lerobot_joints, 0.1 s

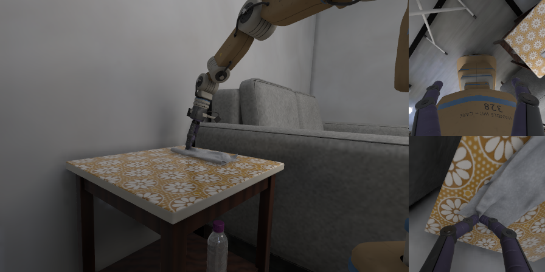R joints -64 114 -2 51 3 39 41, 365 -720 522, 26 1 -97, 24 97 8, 0, tips 0 -4 147, 0 12 148. L joints 170 -11 -104 82 -67 71 -80, 284 -10 919, 0 0 -100, 0 -100 0, 126, tips 0 75 146, 0 -74 147. Torso joints 206. Camera 386 98 650, -9 -99 -11, -100 9 3
{"right_j1.pos": -64.3, "right_j2.pos": 114.1, "right_j3.pos": -2.0, "right_j4.pos": 51.3, "right_j5.pos": 3.1, "right_j6.pos": 39.1, "right_j7.pos": 40.9, "right_grip.pos": 0, "right_thumb_x.pos": 0.0, "right_thumb_y.pos": -4.2, "right_thumb_z.pos": 147.1, "right_index_x.pos": 0.0, "right_index_y.pos": 11.6, "right_index_z.pos": 148.1, "left_j1.pos": 170.0, "left_j2.pos": -10.8, "left_j3.pos": -103.8, "left_j4.pos": 81.9, "left_j5.pos": -67.3, "left_j6.pos": 70.9, "left_j7.pos": -80.4, "left_grip.pos": 100, "left_thumb_x.pos": 0.0, "left_thumb_y.pos": 74.6, "left_thumb_z.pos": 146.0, "left_index_x.pos": 0.0, "left_index_y.pos": -74.0, "left_index_z.pos": 146.5, "t1.pos": 206.0}

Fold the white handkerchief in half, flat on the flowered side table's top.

{"right_j1.pos": -64.7, "right_j2.pos": 114.1, "right_j3.pos": -1.7, "right_j4.pos": 51.3, "right_j5.pos": 3.2, "right_j6.pos": 39.0, "right_j7.pos": 40.9, "right_grip.pos": 0, "right_thumb_x.pos": 0.0, "right_thumb_y.pos": 2.9, "right_thumb_z.pos": 143.7, "right_index_x.pos": 0.0, "right_index_y.pos": 1.5, "right_index_z.pos": 144.2, "left_j1.pos": 170.0, "left_j2.pos": -10.8, "left_j3.pos": -103.8, "left_j4.pos": 81.9, "left_j5.pos": -67.3, "left_j6.pos": 70.9, "left_j7.pos": -80.4, "left_grip.pos": 100, "left_thumb_x.pos": 0.0, "left_thumb_y.pos": 74.6, "left_thumb_z.pos": 146.0, "left_index_x.pos": 0.0, "left_index_y.pos": -74.0, "left_index_z.pos": 146.5, "t1.pos": 206.0}
